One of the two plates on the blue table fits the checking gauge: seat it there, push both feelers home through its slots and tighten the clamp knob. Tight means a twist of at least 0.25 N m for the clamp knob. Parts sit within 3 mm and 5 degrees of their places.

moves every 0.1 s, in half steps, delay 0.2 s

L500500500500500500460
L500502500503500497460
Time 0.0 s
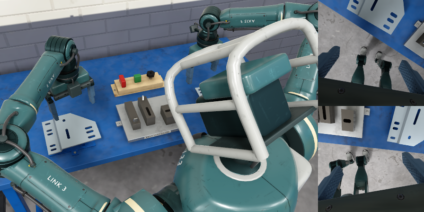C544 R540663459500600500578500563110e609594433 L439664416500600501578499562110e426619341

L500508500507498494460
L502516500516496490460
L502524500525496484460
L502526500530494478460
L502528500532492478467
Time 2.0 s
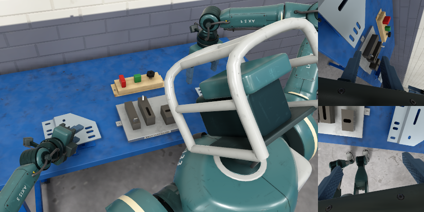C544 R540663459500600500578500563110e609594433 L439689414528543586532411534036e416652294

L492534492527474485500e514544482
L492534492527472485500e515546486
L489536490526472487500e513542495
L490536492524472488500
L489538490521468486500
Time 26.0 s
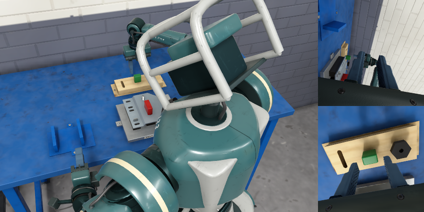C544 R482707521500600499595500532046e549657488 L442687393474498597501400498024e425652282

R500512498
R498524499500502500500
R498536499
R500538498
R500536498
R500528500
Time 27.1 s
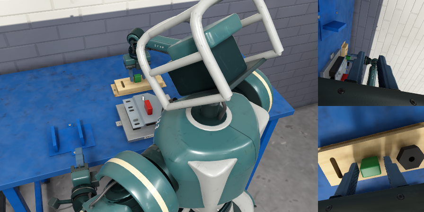C544 R481717520500600499595500531046e548662487 L442687393474498597501400498024e425652282

R500500500500500500460
R500500500500500500465
hold
hold
hold
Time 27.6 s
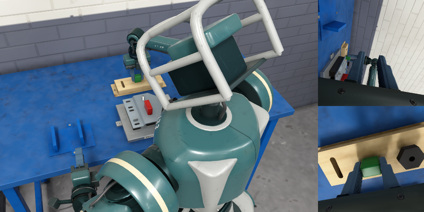C544 R481717520500600499595500531031e548662487 L442687393474498597501400498024e425652282

hold
R500484500
R500468500
R500442500
R504426493
R516422473
R531436451
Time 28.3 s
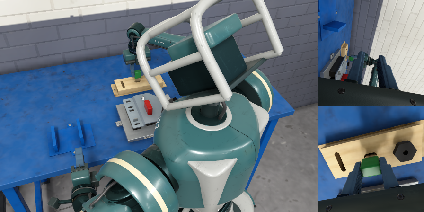C544 R481707520500600500595500532031e549657489 L442687393474498597501400498024e425652282

R544462429
R551486415498502500500
R555500406
R555500406498500500500
R557500405
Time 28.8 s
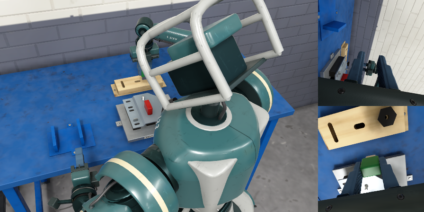C544 R493698502500600500595500531031e565656490 L442687393474498597501400498024e425652282

R557500405
R555502408
R555502408
R554502410
R548502418496500501500
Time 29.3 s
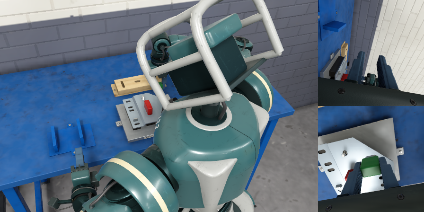C544 R507698478500600501595500531031e580655488 L442687393474498597501400498024e425652282

R532512445
R516520473
R506518490
hold
hold
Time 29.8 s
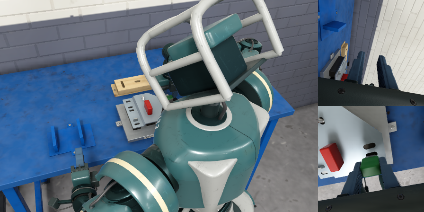C544 R514701466500600499595500531031e586655487 L442687393474498597501400498024e425652282

hold
R500506500
R500512500502498500500
R500518500
R500522500500498500500
R500524500
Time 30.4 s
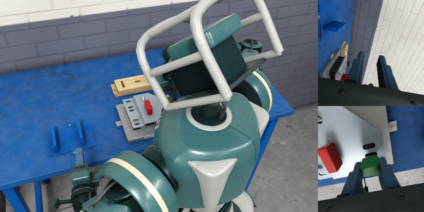C544 R515703466500600500595500532031e586656486 L442687393474498597501400498024e425652282

R500524502
R500522500
R500518500
R500510500
R500508500
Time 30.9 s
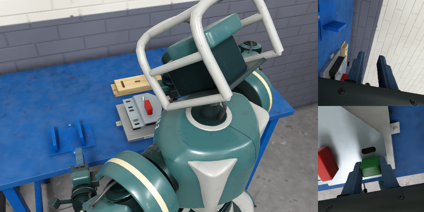C544 R515708466500600500595500532031e586658486 L442687393474498597501400498024e425652282

hold
hold
R500508500500498500512
hold
R500504500500500500500
hold
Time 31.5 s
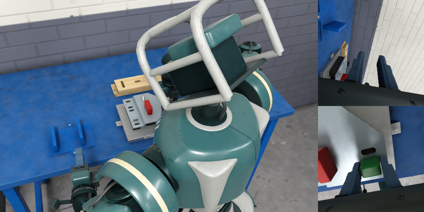C544 R515710466500600500594500533043e586658486 L442687393474498597501400499024e425652282

R500490500
R498478500
R498460507500502500500
R495442514500504500500
R489446540500508500509
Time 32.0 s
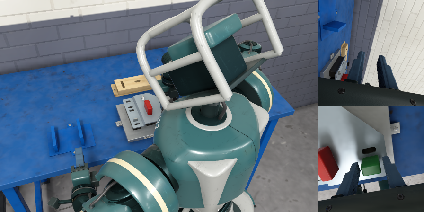C544 R514705466500600500595500533043e586657486 L442687393474498597501400498024e425652282

R479474571500514500500
R472494594500518500500
R469502600500520500500
R471504600502520500500
R472504602502520500500
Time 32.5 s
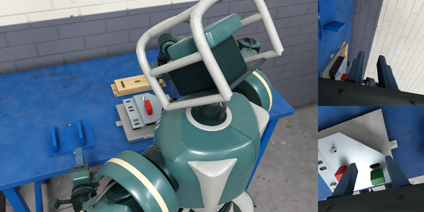C544 R509698484500600499598500520052e583655488 L442687393474498597501400499024e425652282

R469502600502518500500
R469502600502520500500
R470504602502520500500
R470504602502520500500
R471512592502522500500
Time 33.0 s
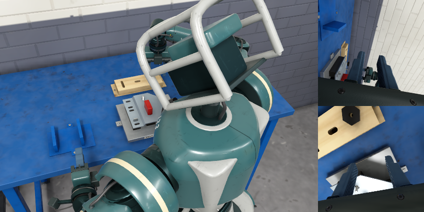C544 R501699510500600499600500502052e572656489 L442687393474498597501400498024e425652282

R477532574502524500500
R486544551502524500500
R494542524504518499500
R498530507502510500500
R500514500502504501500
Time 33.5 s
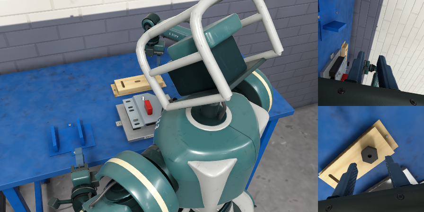C544 R496706527501600499599499483052e560658490 L442687393474498597501400499024e425652282

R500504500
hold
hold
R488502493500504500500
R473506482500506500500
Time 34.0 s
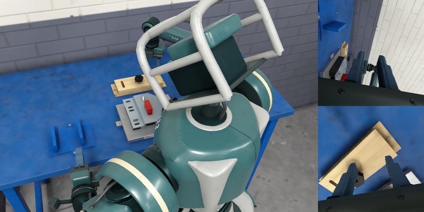C544 R496708527500600500598500481052e561659489 L442687393474498597501400498024e425652282

R453508468498510500500
R443512461498514500500
R448520465499512502500
R463528476500508502500
R485532489
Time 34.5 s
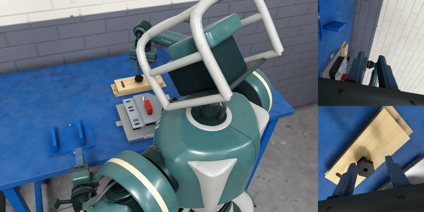C544 R485711519500600499596500472052e553661488 L442687393474498597501400498024e425652282

R495530497500502500500
R500518500
hold
hold
R500500500500500500460
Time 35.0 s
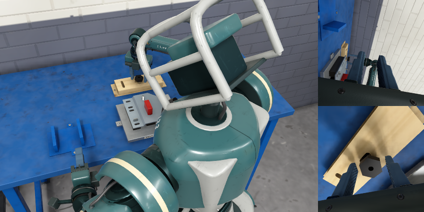C544 R483716518499600499595500470052e551663487 L442687393474498597501400498024e425652282

R500500500500500500460
R500500500500500500460
R500500500500500500462
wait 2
R500488500500494500500
R500476500500488500500
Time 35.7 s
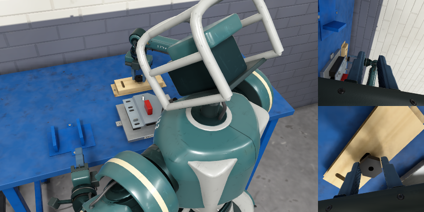C544 R483716518499600499595500470038e551663487 L442687393474498597501400498024e425652282

R500456500500480500500
R500444500500474500500
R501440496500470500500
R502448491500468500500
R502462483500466500500
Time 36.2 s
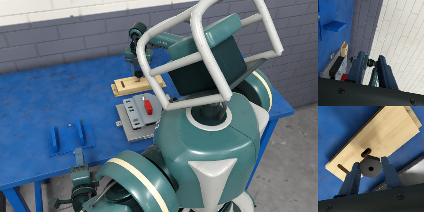C544 R483707518499600499599501486038e552659489 L442687393474498597501400498024e425652282

R504476474500466500500
R505486464500464500500
R506494457500464500500
R507500455498462499500
R507502455498462499500
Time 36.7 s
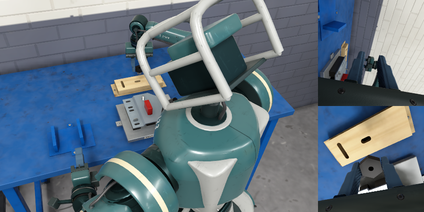C544 R484699513499600500599501514038e555657490 L442687393474498597501400498024e425652282

R506500457500464500500
R506500457500462500500
R506500457500462500500
R508500457500464500500
R507498455498464500500
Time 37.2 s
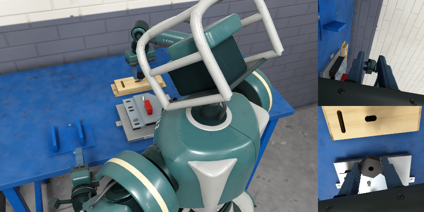C544 R486699500500600499587501549038e559657490 L442687393474498597501400498024e425652282

R505498455498462500500
R506500457500462500500
R508500457500464500500
R508500457500464500500
R505500462500466500500
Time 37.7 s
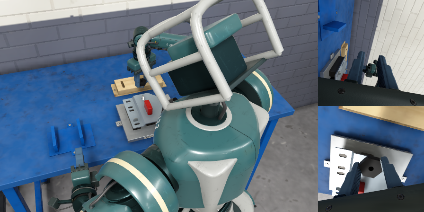C544 R488699489499600499565501576038e562658490 L442687393474498597501400498024e425652282

R503506472500476500500
R502512483498486500500
R500512494
hold
R500500500
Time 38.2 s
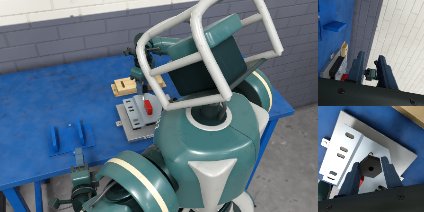C544 R489700481499600499548501588038e562658490 L442687393474498597501400498024e425652282

hold
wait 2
R500504500501500498500
R500510502
R499514502
R500514502
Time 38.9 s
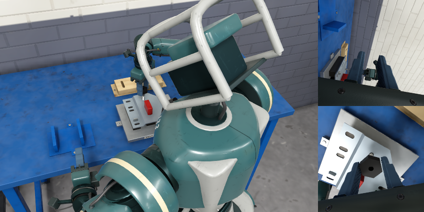C544 R489702481500600499547501588038e562659489 L442687393474498597501400498024e425652282

R500516500
R500514500
R500512500
R500510500
R500506500
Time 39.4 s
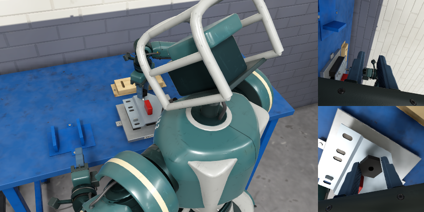C544 R489706481500600499547501588038e562660489 L442687393474498597501400498024e425652282

hold
hold
R500504500500536500500
R500504500500574500500
R500504500500600500500
R500504500500610500500
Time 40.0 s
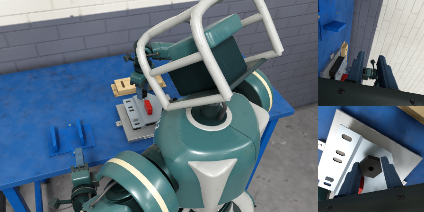C544 R489706481500600499555501584037e562661489 L442687393474498597501400498024e425652282

R500504500500616500500
R500504502500618500500
R500504502500618500500
R500504502500618500500
R500504502500618500500
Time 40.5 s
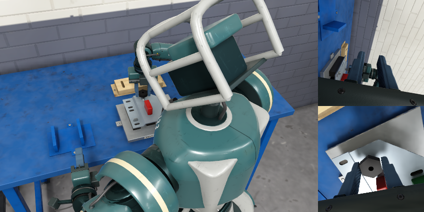C544 R489706481500600499600500492037e562664488 L442687393474498597501400498024e425652282

R500504502500616500500
R500504502500618500500
R500504502500618500500
R500504502500618500500
R500504502500618500500
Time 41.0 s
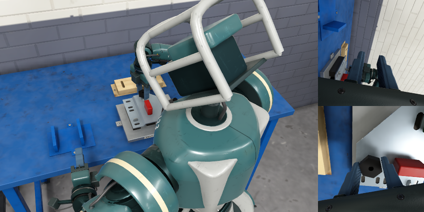C544 R489706481500600499544499410037e562666487 L442687393474498597501400498024e425652282

R500504502500618500500e500502500
R500504502500618500500e500494502
R500504500500618500500
R500504500500618500500
R500504500500618500500e500496502
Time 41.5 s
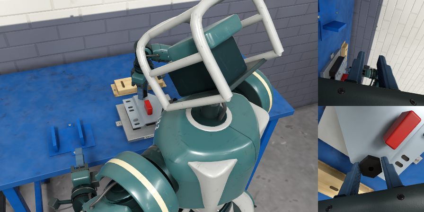C544 R489706481500600499444500417037e562667487 L442687393474498597501400498024e425652282

R500504500500618500500
R500504500500618500500
R500504500500616500500
R500504500500616500500e498496500
R500504500500616500500e503488503
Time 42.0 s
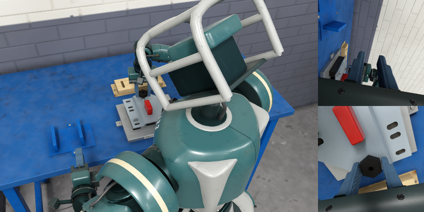C544 R489706481500600499400500507037e561669487 L442687393474498597501400498024e425652282

R500504500500606500500
R500504500500592500500
R500504500500558500500
hold
hold
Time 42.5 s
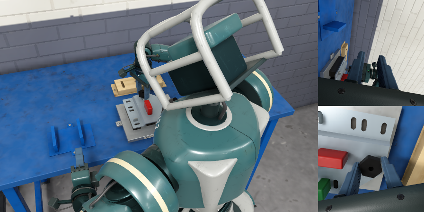C544 R489706481500600499445501583037e561668487 L442687393474498597501400498024e425652282

hold
R500504500500500500510
hold
hold
hold
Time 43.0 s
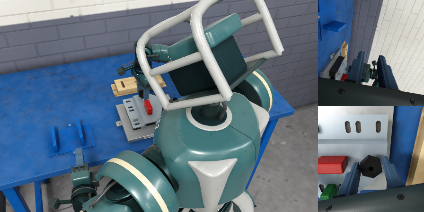C544 R489707481500600499448501585048e561668487 L442687393474498597501400498024e425652282

R500498500500474500500
R500498500500430500500
R500500502500398500500
R500500500500386500500
R500500502500384500500
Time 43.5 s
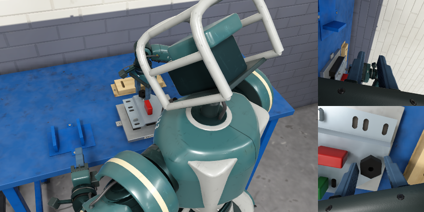C544 R489707481500600499418501557047e562667487 L442687393474498597501400498024e425652282

R500500502500384500500
R500500502500384500500
R500500500500384500500
R500498500500382500500
R500500500500384500500
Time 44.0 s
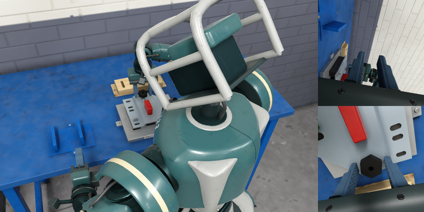C544 R489707482501600499409500458047e562664488 L442687393474498597501400498024e425652282

R498500500500384500500
R500500500500384500500
R500500500500384500500
R500500500500384500500
R500498500500384500500
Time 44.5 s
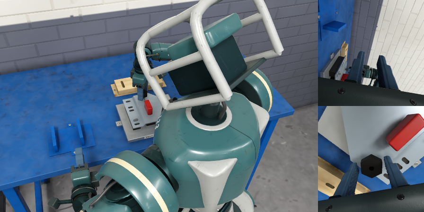C544 R489707482500600500491500400047e562661489 L442687393474498597501400498024e425652282

R500498500500384500500
R500500500500384498500
R500500500500384498500
R500500498498386500500
R500500498498384500500
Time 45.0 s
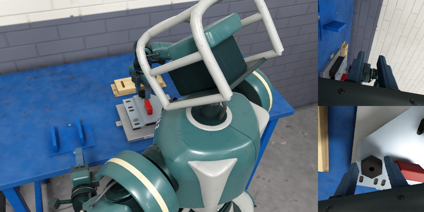C544 R489707482501600500575499434047e562660489 L442687393474498597501400498024e425652282

R500500500500386500500
R500500500500384500500
R500500500500384500500
R500500500500384500500
R500500500500396500500
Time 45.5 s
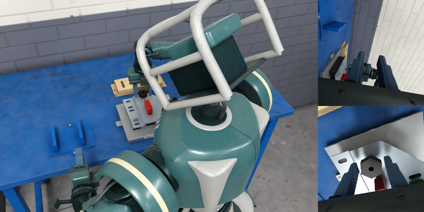C544 R489707481500600499591500540047e563657490 L442687393474498597501400498024e425652282

R500500500500422500500
R500498500500450500500
R500498500500472500500
R500500500500486500500
hold
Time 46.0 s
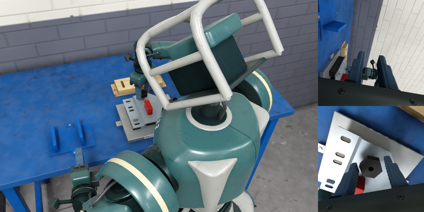C544 R489706481500600500550500586047e563656490 L442687393474498597501400498024e425652282

hold
hold
R500500500500500498460
R500500500500500498460
R500500500500500500460
R500500502500500500460
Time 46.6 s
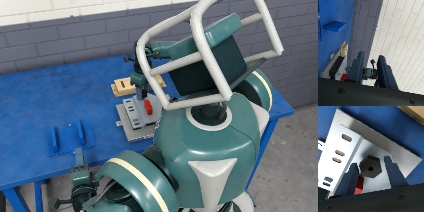C544 R489706482500600499548500588047e562656490 L442687393474498597501400498024e425652282

hold
hold
R500500502500514502500
R500500502500534500500
R500500502500562500500
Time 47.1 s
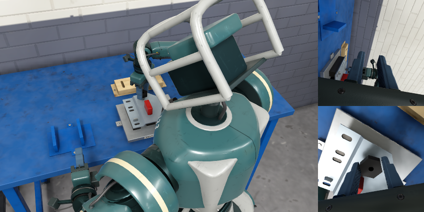C544 R489706481501600499551500586039e562656490 L442687393474498597501400498024e425652282

R500500500500590500500
R500500500502606500500
R500500500502612500500
R500500500500614500500
R500500500502614500500
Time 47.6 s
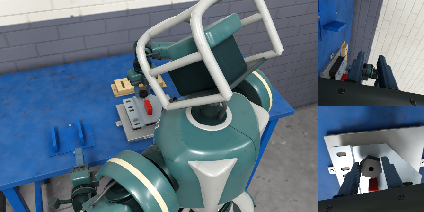C544 R489706482501600499593500535039e562658490 L442687393474498597501400498024e425652282

R500500500502612500500e500502500
R500500500500612500500
R498500500500612500500
R498500500500614500500
R498500500500614500500
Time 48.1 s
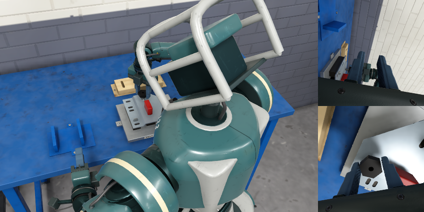C544 R489707481501600499573499432039e562660489 L442687393474498597501400498024e425652282

R498500500502612500500
R498500500502614500500
R498500500500612502500
R498500500502612501500
R499500502502614500500e496502499
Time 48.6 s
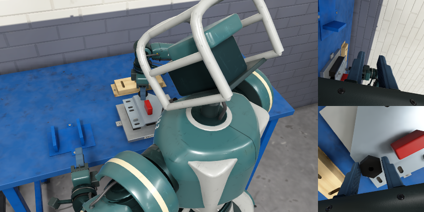C544 R489707481501600499481499402039e562662489 L442687393474498597501400498024e425652282

R499500502500612500500
R499500502502612500500
R499500502502612500500
R499500502502614500500
R499500502502612500500
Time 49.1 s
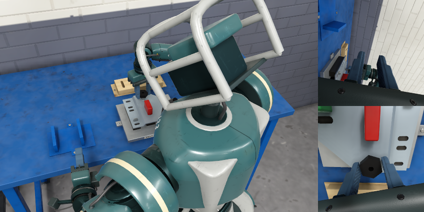C544 R489707481500600499411500455039e562663488 L442687393474498597501400498024e425652282

R499500502502614500500
R499500502502614500500
R499500502502612500500
R499500502500602500500
R500500502500580500500
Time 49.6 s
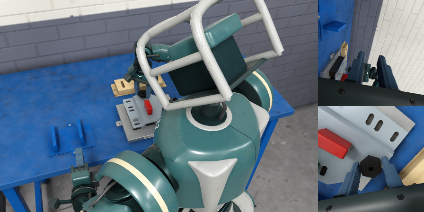C544 R489707481500600499415501552039e562667487 L442687393474498597501400498024e425652282

R500500502500550500500
R500500502500522500500
hold
R500500502500502500500
hold
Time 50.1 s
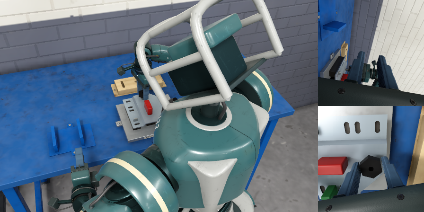C544 R489707481500600499450501587039e561669486 L442687393474498597501400498024e425652282

hold
R500500502500500500510
R500500502500498500509
hold
hold
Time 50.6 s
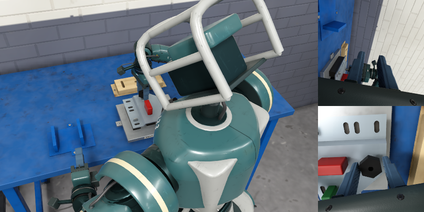C544 R489707482500600499451501587048e561669486 L442687393474498597501400498024e425652282

R500500500500476500500
R500500500500432500500
R500500500500398500500
R500500500500384500500
R500500500500384500500
